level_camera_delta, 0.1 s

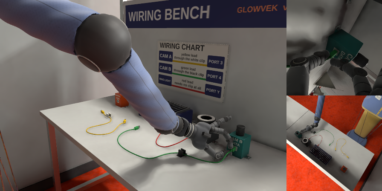R 360 469 860, 90 42 10, 31 -79 53, 65, tips 0 -24 178, 15 127 155, -15 0 167. Base. Camera 518, 0 28 96, 100 -1 0

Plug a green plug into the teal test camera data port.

R505500504501499500485t500527489i500501500m500486494 B500500500
